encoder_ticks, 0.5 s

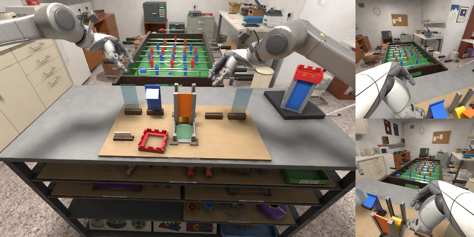R joints 69 60 -44 91 -98 60 -126, 694 -125 213, 1 56 -83, 100 2 2, 30, tips 15 27 134, 25 73 136, 7 73 135, -11 43 72. L joints 93 68 -86 76 -62 41 -150, 752 186 243, 1 -56 -83, -100 3 -3, 40, tips 12 -12 134, 16 -90 135, 7 -47 80, -11 -44 71. Torso joints 655. Camera 142 0 484, 78 0 -63, 0 -100 0
2836,2734,1550,3082,936,2731,613,30,15,27,134,25,73,136,7,73,135,-11,43,72,3107,2824,1075,2918,1348,2512,345,40,12,-12,134,16,-90,135,7,-47,80,-11,-44,71,655

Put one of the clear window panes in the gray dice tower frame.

2762,2808,1591,2989,1036,2720,430,30,15,28,134,25,74,135,7,74,135,-11,43,72,3107,2824,1075,2917,1348,2512,344,41,12,-11,134,16,-90,135,7,-47,80,-11,-44,71,655
